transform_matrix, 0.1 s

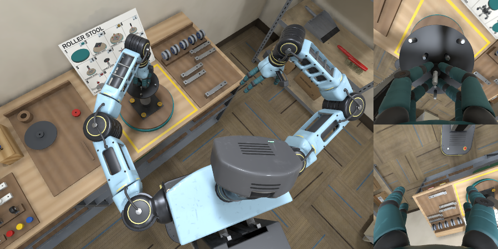R 377 -305 1187, 0 0 -100, 0 100 0, 112, tips 19 -66 131, 19 66 131, -19 66 131, -19 -66 131. L 584 113 1050, -2 1 -100, 84 -54 -2, 7, tips 18 12 129, 19 -11 130, -19 -9 129, -19 8 129. Base. Camera 72 162 1861, 31 -19 -93, -32 -94 9
right matrix: -1.000 0.000 -0.002 0.377 0.000 1.000 0.002 -0.305 0.002 0.002 -1.000 1.187; gripper: 0.112; thumb: 0.019 -0.066 0.131; index: 0.019 0.066 0.131; middle: -0.019 0.066 0.131; ring: -0.019 -0.066 0.131
left matrix: 0.540 0.841 -0.020 0.584 0.841 -0.540 0.008 0.113 -0.004 -0.022 -1.000 1.050; gripper: 0.007; thumb: 0.018 0.012 0.129; index: 0.019 -0.011 0.130; middle: -0.019 -0.009 0.129; ring: -0.019 0.008 0.129
base: 0.000 0.000 0.000

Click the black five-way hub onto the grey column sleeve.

right matrix: -1.000 0.000 -0.003 0.377 0.000 1.000 0.001 -0.305 0.003 0.001 -1.000 1.188
left matrix: 0.540 0.841 -0.020 0.584 0.842 -0.540 0.009 0.113 -0.003 -0.022 -1.000 1.044; gripper: 0.000; thumb: 0.018 -0.006 0.120; index: 0.020 0.018 0.111; middle: -0.018 0.016 0.113; ring: -0.018 -0.018 0.113
